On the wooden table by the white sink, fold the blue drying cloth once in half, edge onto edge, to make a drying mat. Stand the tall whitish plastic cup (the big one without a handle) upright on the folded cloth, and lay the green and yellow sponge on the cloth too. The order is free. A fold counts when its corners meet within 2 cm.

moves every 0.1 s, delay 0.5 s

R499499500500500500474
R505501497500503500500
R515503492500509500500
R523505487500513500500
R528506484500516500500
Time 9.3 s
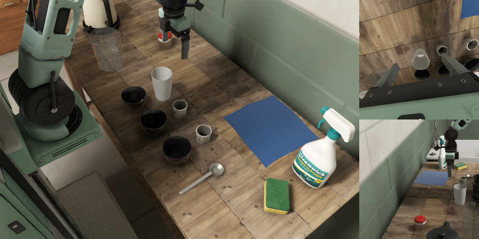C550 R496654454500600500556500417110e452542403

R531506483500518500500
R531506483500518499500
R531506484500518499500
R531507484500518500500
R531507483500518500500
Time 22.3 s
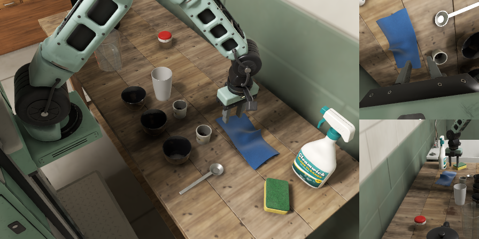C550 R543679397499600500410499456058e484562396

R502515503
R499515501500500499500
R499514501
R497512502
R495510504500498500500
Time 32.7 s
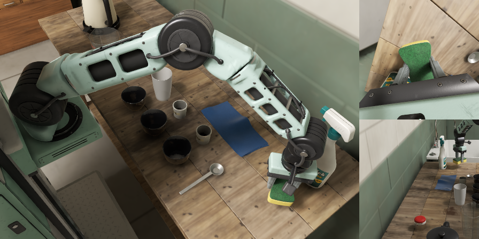C550 R570687342500600500402500519049e503584371

R486502547500483500500
R486501546500483500500e491492517
R485501546500483500500e492493516
R486503543500483500500
R488507537500484500500
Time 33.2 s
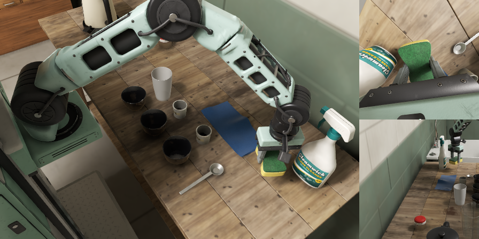C550 R564683365500600500401500489049e496573383

R491515528500489500500
R494523518500495500500
R496527509
R498525503
R499521501
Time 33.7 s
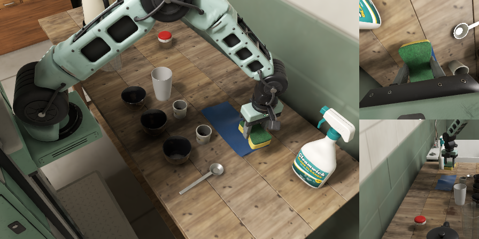C550 R558684387500600500408500460049e492570391

R499515500
R498509500
hold
R499500500
hold
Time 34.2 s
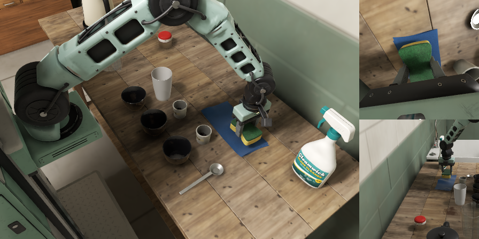C550 R555696396500600500413500451049e495577396

hold
hold
R499498500500500500540
R499498500500500500540
R499499500500500500540
R499499500500500500540
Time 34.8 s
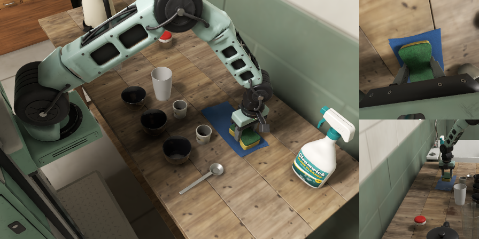C550 R555701396500600500413500451049e497580396

R498499500500500500531
hold
hold
hold
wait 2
R499492500
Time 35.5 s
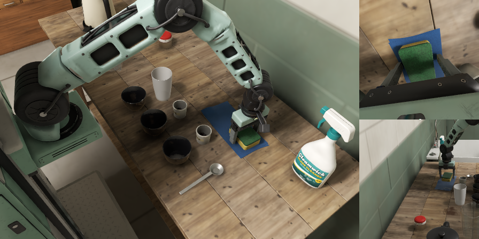C550 R555702396500600500413500451089e497580396

R499480500
R499467500
R497457501
R493451504
R488449508
R480454514
R470462520
